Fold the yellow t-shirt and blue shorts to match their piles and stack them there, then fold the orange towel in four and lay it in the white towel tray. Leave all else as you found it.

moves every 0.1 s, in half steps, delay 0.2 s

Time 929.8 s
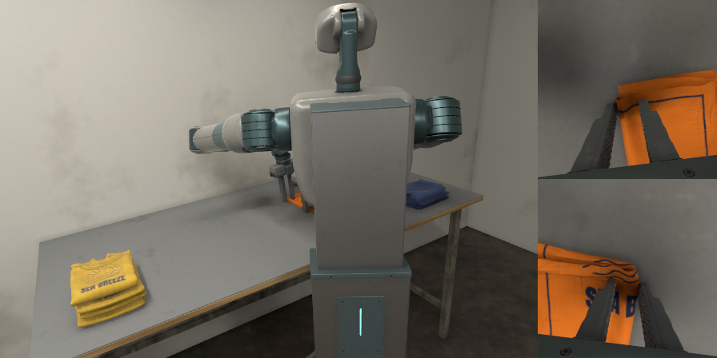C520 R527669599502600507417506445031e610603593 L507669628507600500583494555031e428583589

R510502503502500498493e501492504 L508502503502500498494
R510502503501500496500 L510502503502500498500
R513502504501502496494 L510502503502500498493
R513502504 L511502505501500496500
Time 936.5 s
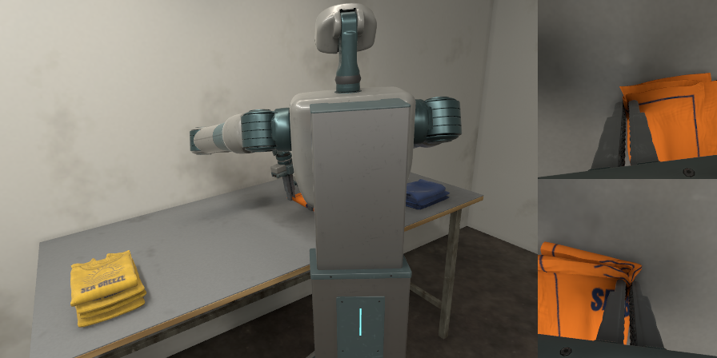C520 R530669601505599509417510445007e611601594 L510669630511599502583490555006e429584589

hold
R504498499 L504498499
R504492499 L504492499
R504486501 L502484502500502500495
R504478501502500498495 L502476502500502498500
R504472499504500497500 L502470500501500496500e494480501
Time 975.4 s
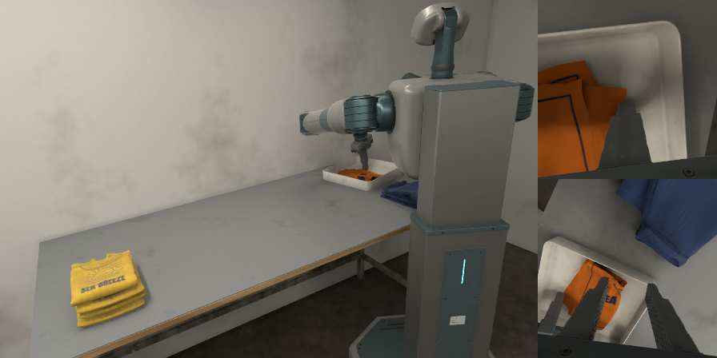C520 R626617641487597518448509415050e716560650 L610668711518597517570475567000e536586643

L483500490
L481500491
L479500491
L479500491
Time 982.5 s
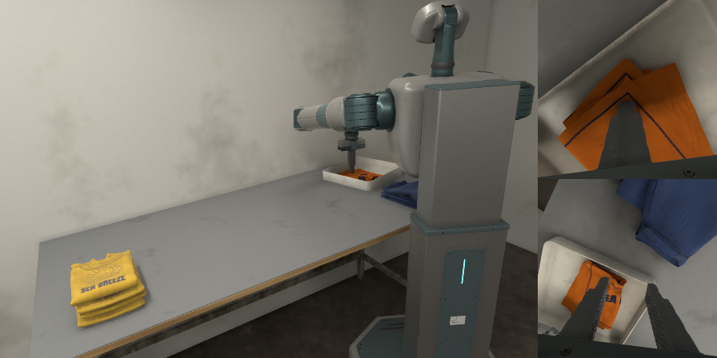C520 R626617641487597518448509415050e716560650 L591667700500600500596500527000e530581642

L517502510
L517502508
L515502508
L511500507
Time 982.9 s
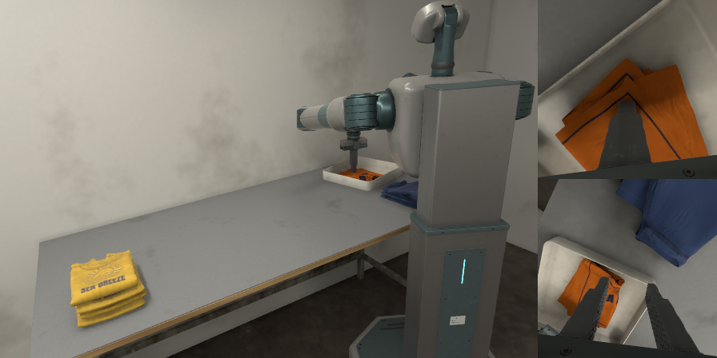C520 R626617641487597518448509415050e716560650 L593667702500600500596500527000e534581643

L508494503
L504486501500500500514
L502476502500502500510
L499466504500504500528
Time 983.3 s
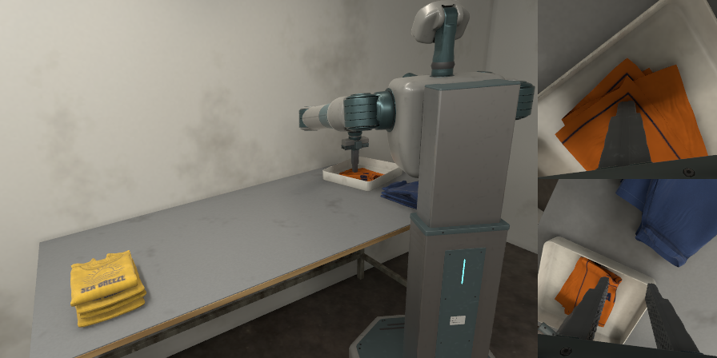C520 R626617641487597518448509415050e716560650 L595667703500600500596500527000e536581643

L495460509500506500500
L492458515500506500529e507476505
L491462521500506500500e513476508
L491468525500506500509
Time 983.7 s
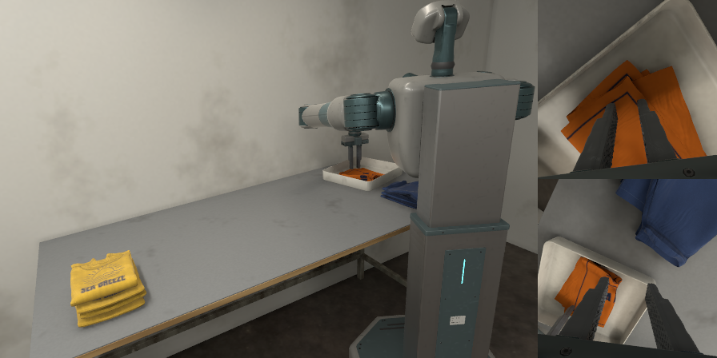C520 R626617641487597518448509415050e716560650 L594661704500600500597500524043e535578644

L493476525500506500500
L495484521500506500500
L496490515
hold
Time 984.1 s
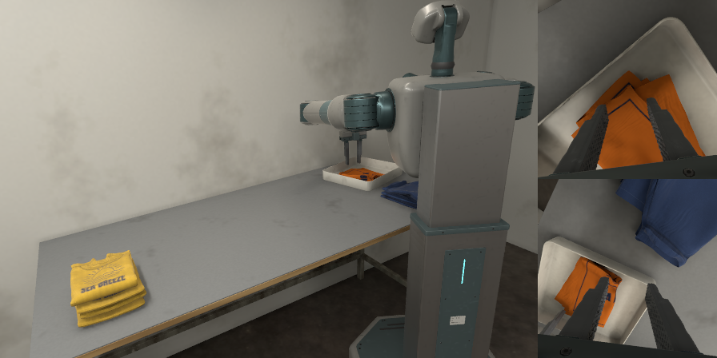C520 R626617641487597518448509415050e716560650 L593657709501600499598500521052e537575645

hold
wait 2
L506498501502502500500
L515498506500506500500
L522500511500510502500
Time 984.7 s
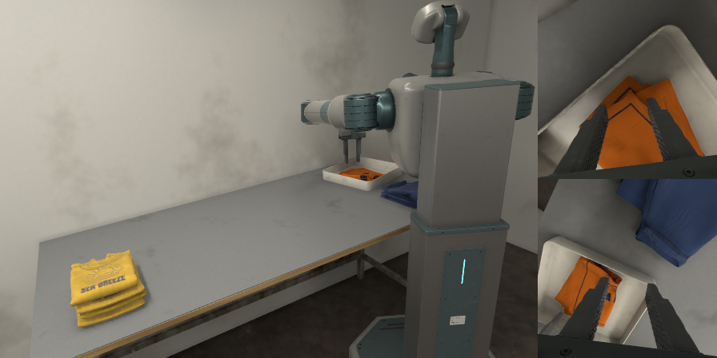C520 R626617641487597518448509415050e716560650 L593657710500600500598500520052e538575645

L528502512500512502504
L528504514500514502500
L528506512500518502500
L524508513500518502500
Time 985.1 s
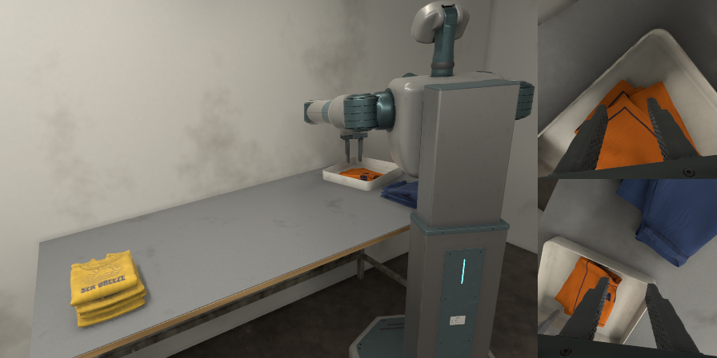C520 R626617641487597518448509415050e716560650 L596657712500600500599500514056e544575647

L521512509502520502500
L513516506502518502500
L508518503500516500503
L504522499500510500500
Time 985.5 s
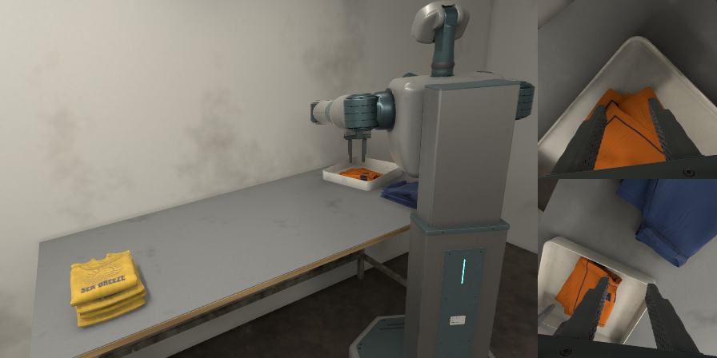C520 R626617641487597518448509415050e716560650 L600659714499600500600501504056e550577648

L502524500500504500497
L502524498
L500522498
L499516496
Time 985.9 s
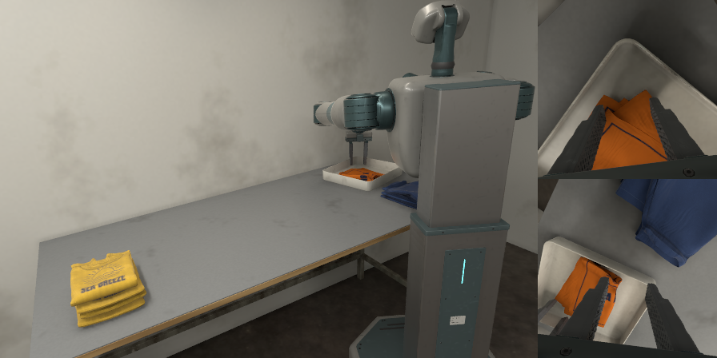C520 R626617641487597518448509415050e716560650 L601663715499600499600501498054e552579648

hold
hold
L500498498
hold
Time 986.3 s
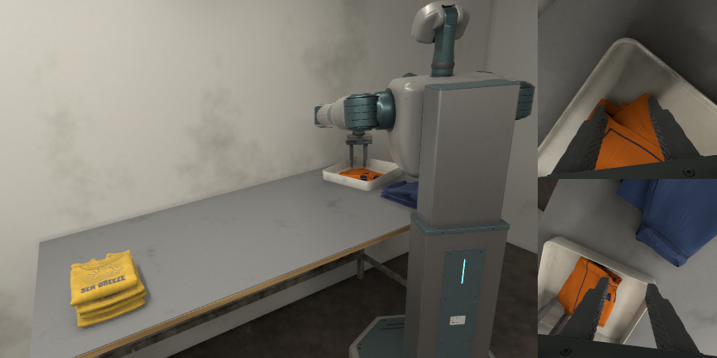C520 R626617641487597518448509415050e716560650 L601666715498600500600502498054e553581647

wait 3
L500500498
L499502496
L499506496500498500500
L497508496500498500504
L498508498
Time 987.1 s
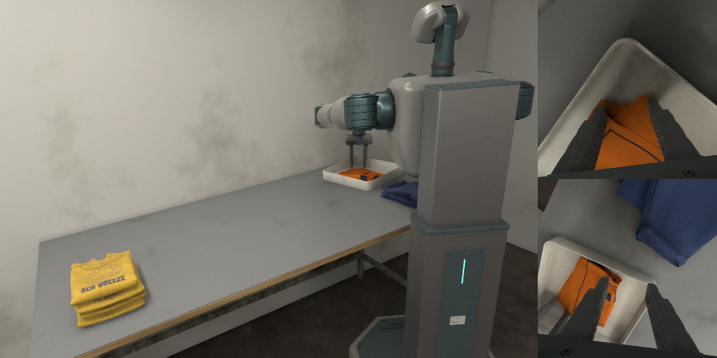C520 R626617641487597518448509415050e716560650 L601667715498600500600502499054e553581647

L500506498502498500500
L500504498
hold
L499502496500500500497
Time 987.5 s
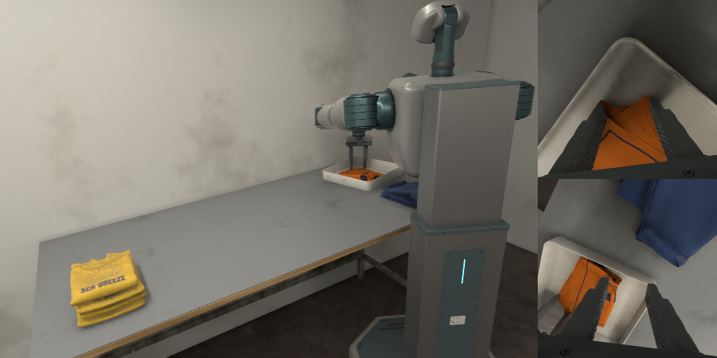C520 R626617641487597518448509415050e716560650 L601668715498600500600502500059e553582647

R500500498
hold
hold
hold
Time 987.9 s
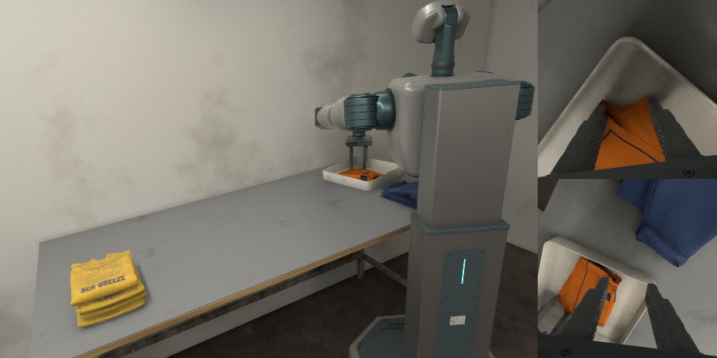C520 R626617641487597518448509415050e716560650 L601668715498600500600502500056e553582647

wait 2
L502500498500500498497
L502500498500502498496
L504500497500504500496
L506502499500508500500
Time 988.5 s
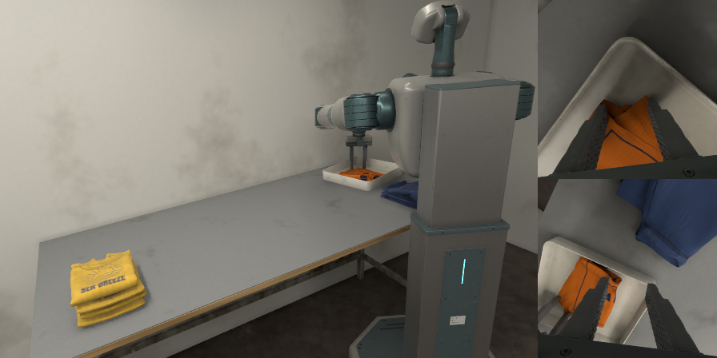C520 R626617641487597518448509415050e716560650 L601668715498600500600502500052e553582647

L506502499500508500496
L506502499500510500500
R500498498 L506502499500510500497
L506502499500512500500
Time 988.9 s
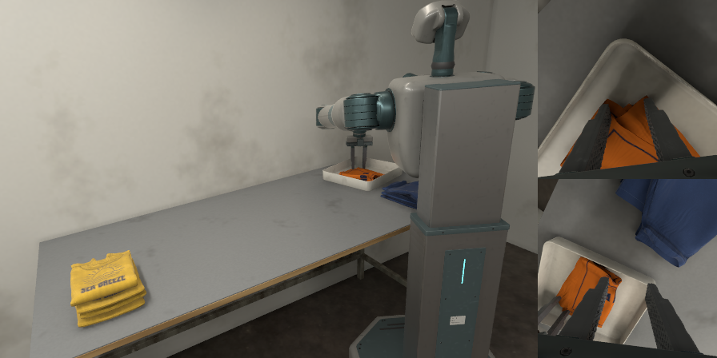C520 R626617641487597518448509415050e716560650 L602668715498600500600502495045e555582647

L506500499502512500496
L508500499502512500500
L508502499502514500497
L508502499500516500500
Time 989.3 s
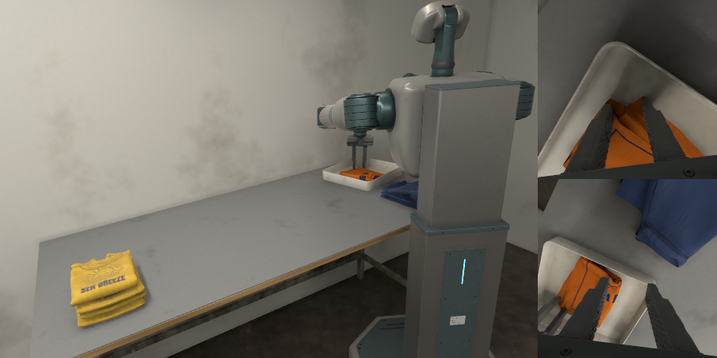C520 R626617641487597518448509415050e716560650 L603668715497600500599503488039e555582647

L506502499500516500497e516496502
L506502499500518500500
L506502499500520500496
L506502499500522500500
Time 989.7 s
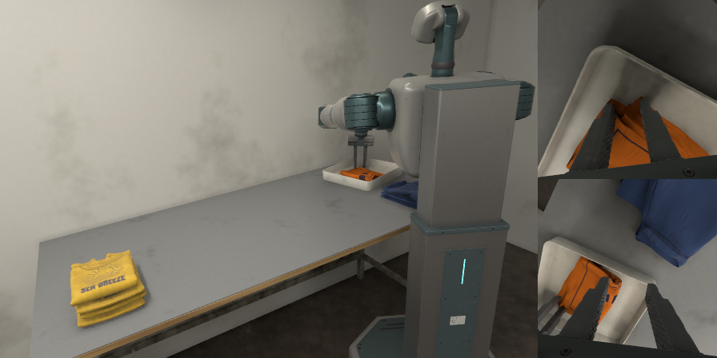C520 R626617641487597518448509415050e716560650 L604668716497600500598503479033e557581648

L506502497500522500500
L504500497
hold
hold
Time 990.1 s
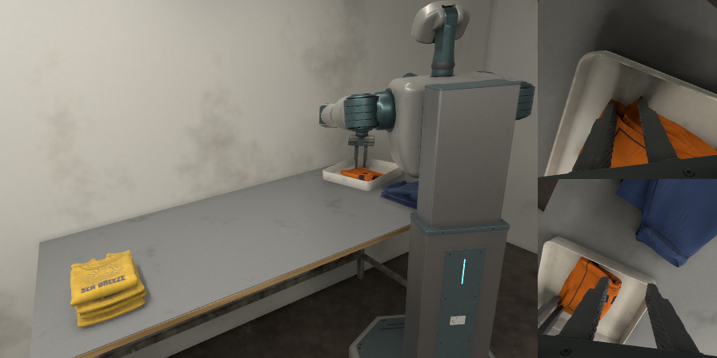C520 R626617641487597518448509415050e716560650 L605668716496600501595504468029e558581648

hold
hold
L500502498502502500497
L498502498500502500494
hold
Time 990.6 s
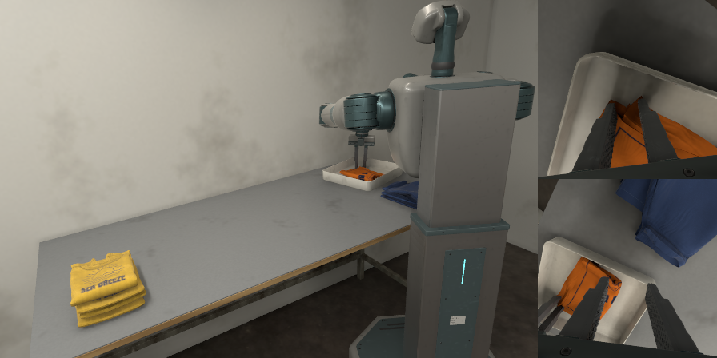C520 R626617641487597518448509415050e716560650 L605668716497600501594503467027e558581648

L495502497500500498497
L495502497
L494502497500500500497
L494502499500500500500
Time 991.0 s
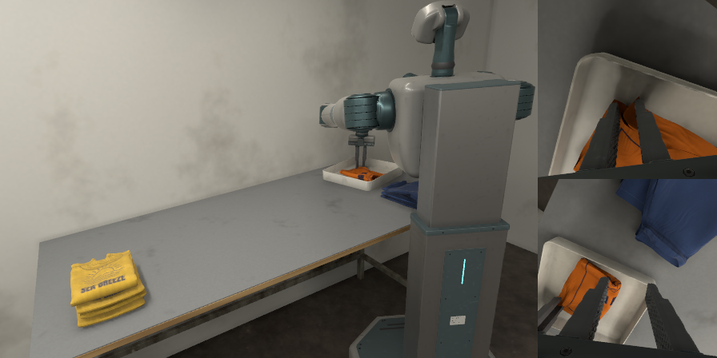C520 R626617641487597518448509415050e716560650 L604668716497600501594503467021e557581648

L496502499500498500497
L496502499
L496502499
hold
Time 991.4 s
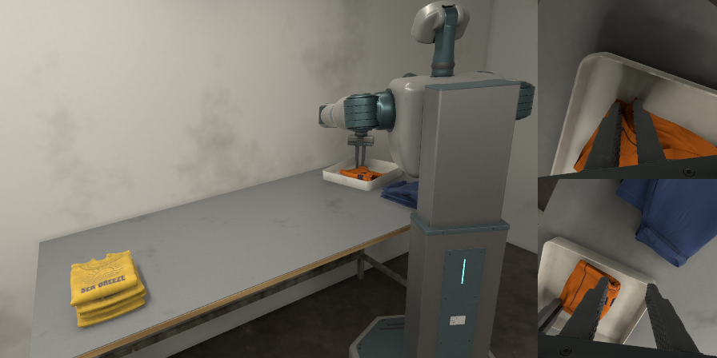C520 R626617641487597518448509415050e716560650 L604668717497600501594503467016e557581648

hold
hold
L497498496
L497492496
L498486498
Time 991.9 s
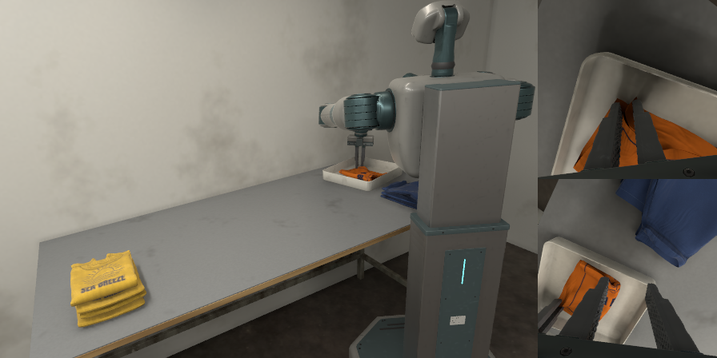C520 R626617641487597518448509415050e716560650 L604668717497600501595503468015e557581648

L498480498
L497474496
L499470496500500500515
L499468496
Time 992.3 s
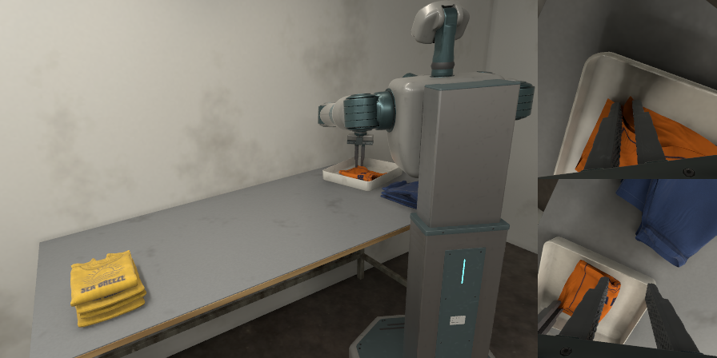C520 R626617641487597518448509415050e716560650 L603665717497600501595503468015e556579648

L500468498500500500524
L500470498
L502474498500500500510
L502478498
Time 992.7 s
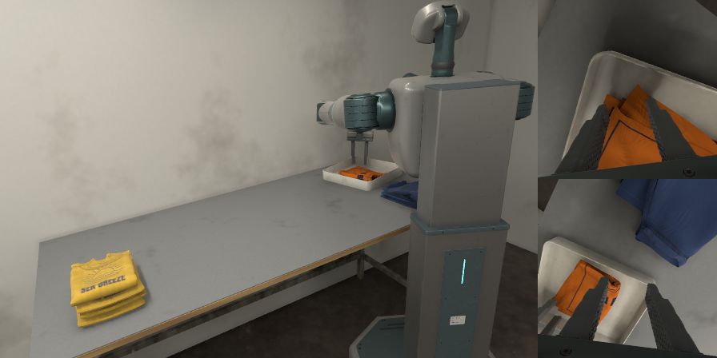C520 R626617641487597518448509415050e716560650 L603660717497600501595503468050e555577648

L500484498
hold
hold
L499496496
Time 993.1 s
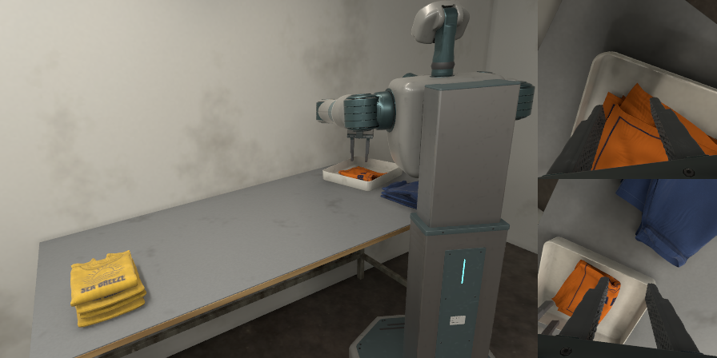C520 R626617641487597518448509415050e716560650 L603658717497600501595503468060e555576648

hold
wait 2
L497502496500494500500
L497508496500488500503
L497514494500480498500
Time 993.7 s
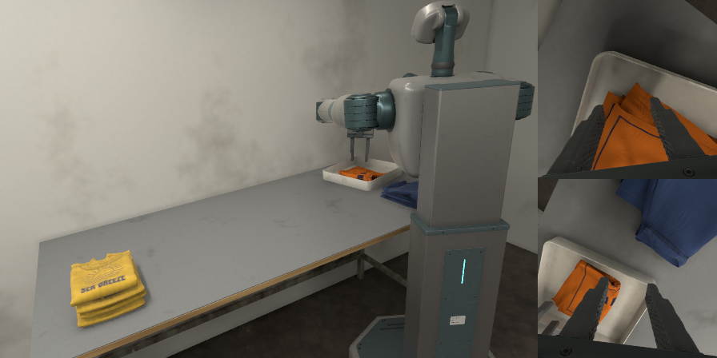C520 R626617641487597518448509415050e716560650 L603658717497600501595503468060e555575648

L499516494500476498495
L499518494500472498500
L499520494500470500500
L499520494502470500500
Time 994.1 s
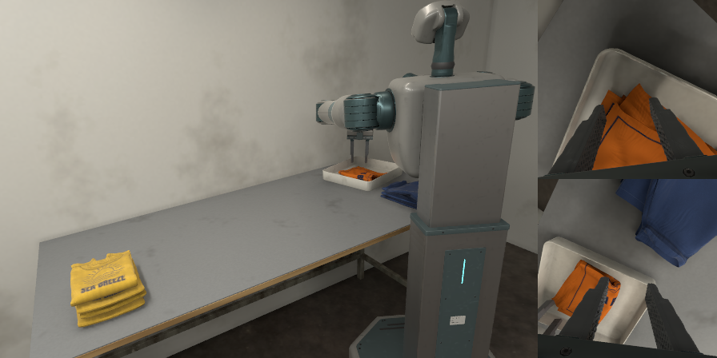C520 R626617641487597518448509415050e716560650 L603661716498600500598502481059e554577648

L499518494502472500500
L497514494502474498500e504510499
L497512494500478498500e508504501
L497508496e510504501
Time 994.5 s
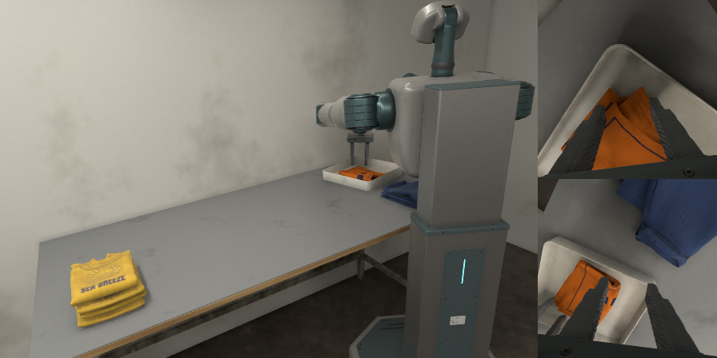C520 R626617641487597518448509415050e716560650 L603664716498600500600502498059e554580648

hold
hold
hold
L497502494500504500493
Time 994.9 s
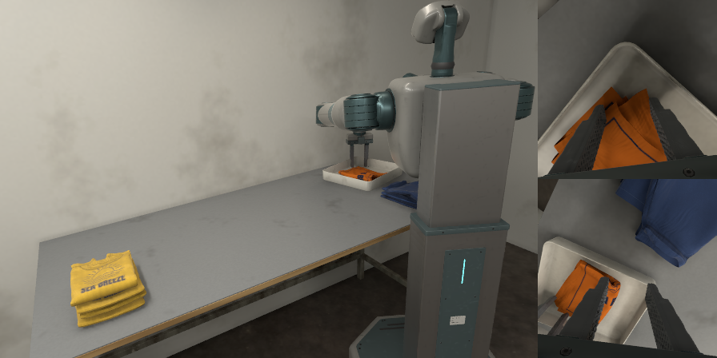C520 R626617641487597518448509415050e716560650 L602665716499600500600501504059e554580648

L495506493500510500500
L495508495
L497510496
L499510496
L499510496
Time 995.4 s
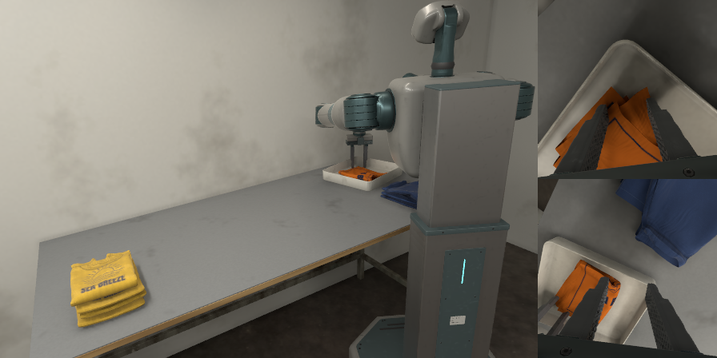C520 R626617641487597518448509415050e716560650 L602667715499600500600501499052e554581648

hold
L500504498500500500496
L500504498500502500500
L502504498500504500496
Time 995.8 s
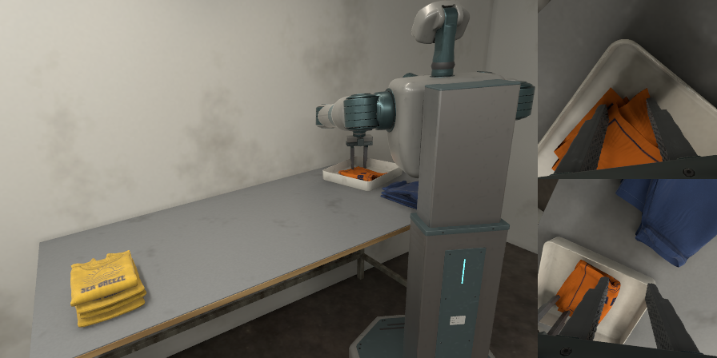C520 R626617641487597518448509415050e716560650 L602668715498600500600502499048e554581647

L502504498500506500500
L504504497502508500497
L504504497502508500500
L504504497502508500496
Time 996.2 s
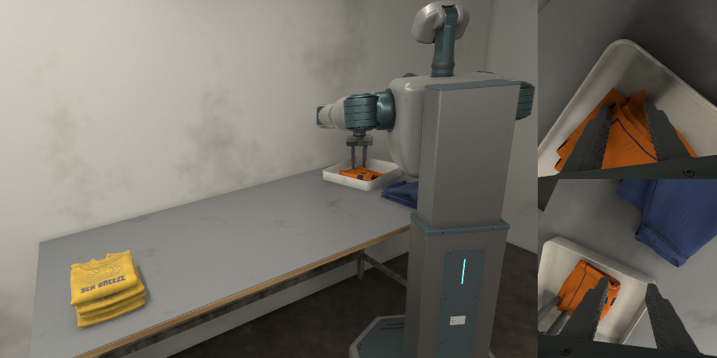C520 R626617641487597518448509415050e716560650 L602668715498600500600502496041e555581648

L502504498500510498500
L502504498500510498496
L502504498500512498500
L504504497500512500496
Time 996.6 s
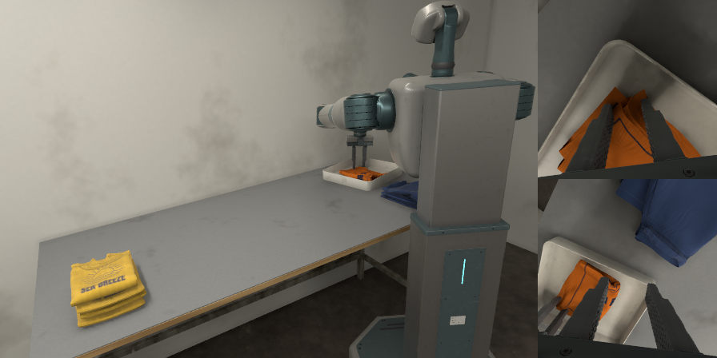C520 R626617641487597518448509415050e716560650 L602668715498600500600502491034e555581648

L504504497500514500500
L504504497502514500496
L502504498502516500500
L502504498502518500496
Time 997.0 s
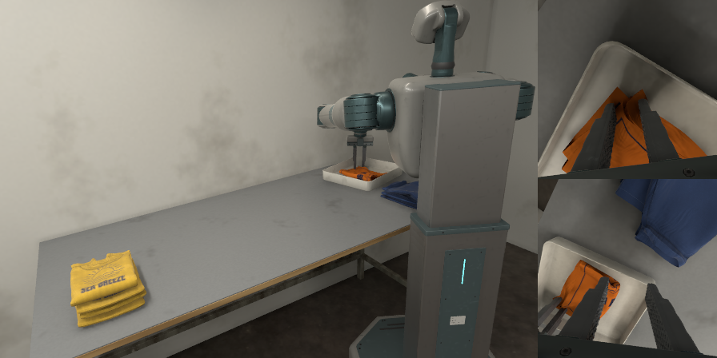C520 R626617641487597518448509415050e716560650 L603668715497600500599503484027e555581648

L502502498500520500500
L502502498500524500496
L502502498500526500500
L502502498500530500497
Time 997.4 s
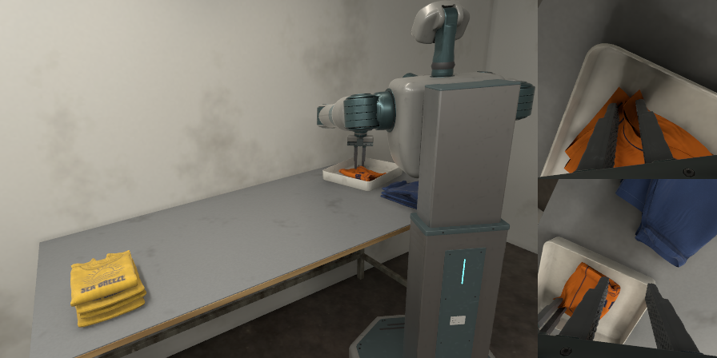C520 R626617641487597518448509415050e716560650 L603668715497600500596503473021e555581648

L502502498502534500500
L502502498502536500500
L500502498502528500500
L500502498500516500500
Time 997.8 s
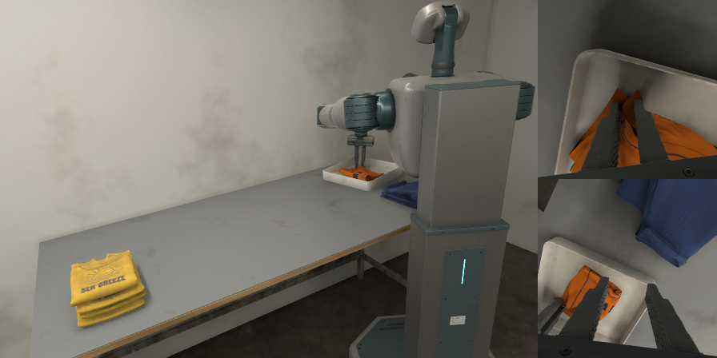C520 R626617641487597518448509415050e716560650 L603668715497600501589503456018e555581648

hold
hold
hold
L497502494500494500500
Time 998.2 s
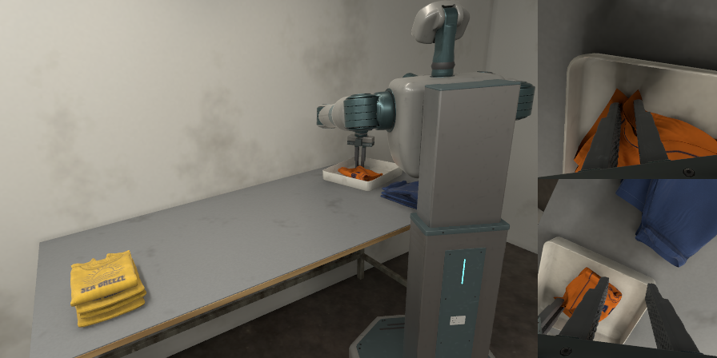C520 R626617641487597518448509415050e716560650 L603668715497600502586503449018e555581648

L497502494500486500497e504500497
L495504493500480500508
L495504491500478498500
L495504491500478498500
L492504489500478500500
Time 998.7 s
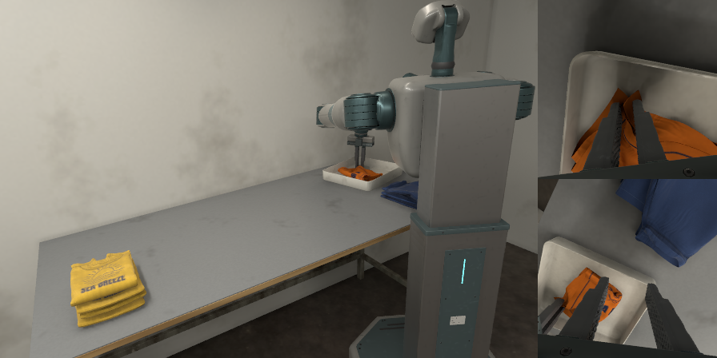C520 R626617641487597518448509415050e716560650 L603668715497600502590504456017e554581647

L494504489500478500500
L494502489500478500497
L495502491498476500508
L495502491498476498500
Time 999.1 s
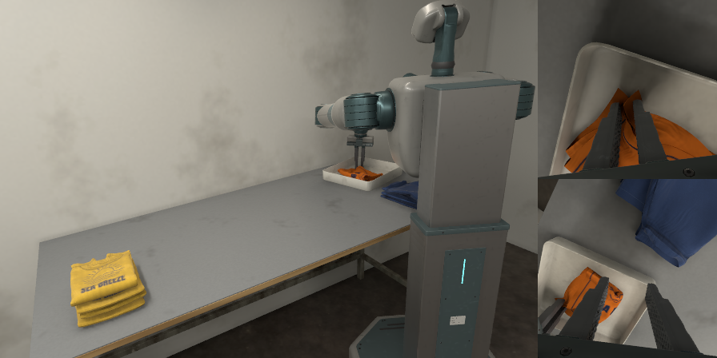C520 R626617641487597518448509415050e716560650 L602668714497600501595503468015e553581647

L495502491500476498500
L495502491500478498497
L495502491500478500496
L495504491500478500500
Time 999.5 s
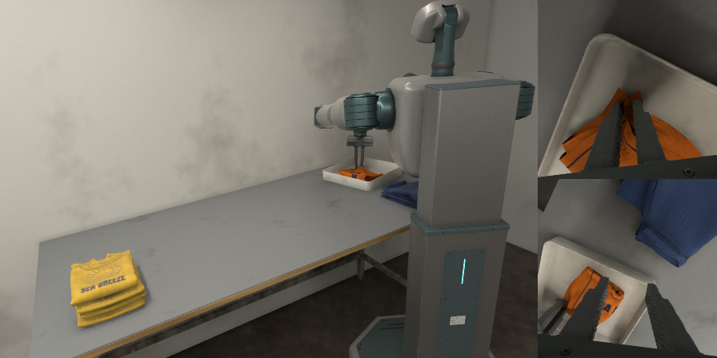C520 R626617641487597518448509415050e716560650 L602668713498600501598503481015e551581647

hold
hold
hold
L497502496500498500505
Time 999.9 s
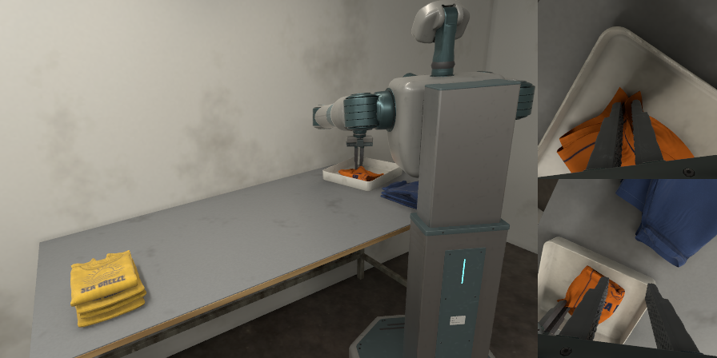C520 R626617641487597518448509415050e716560650 L601668712498600500600502491012e550582647

hold
hold
L497504496500500500496
hold
